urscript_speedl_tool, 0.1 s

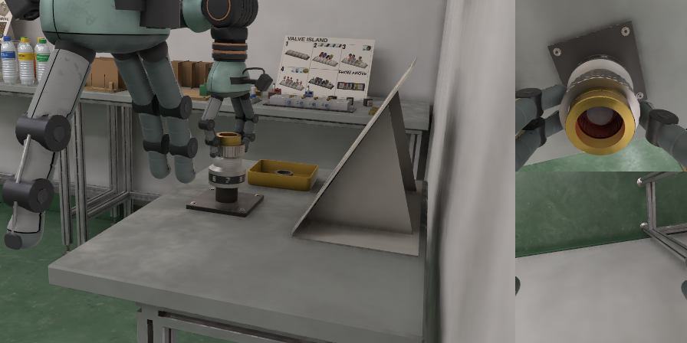R -90 107 340, 0 100 0, 39 0 92, 126, tips 0 -75 146, 12 74 147, -12 74 147. L -44 211 934, 0 100 0, -59 0 -81, 50, tips 0 34 145, 12 -34 146, -12 -33 146. Base. Camera 1170, 1 27 96, 100 -4 0

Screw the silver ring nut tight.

speedl(in_tool([0.000, 0.000, 0.000, 0.00, 0.00, 0.00]), a=5) # right
rq_move(0) # right
set_thumb([0.000, 0.000, 0.000]) # right
set_index([0.000, 0.000, 0.000]) # right
set_middle([0.000, 0.000, 0.000]) # right
speedl(in_tool([0.000, 0.000, 0.000, 0.02, -0.02, 0.73]), a=5) # left
rq_move(184) # left
set_thumb([0.000, 0.000, 0.000]) # left
set_index([0.000, 0.000, 0.000]) # left
set_middle([0.000, 0.000, 0.000]) # left
set_base([0.000, 0.000, 0.00])
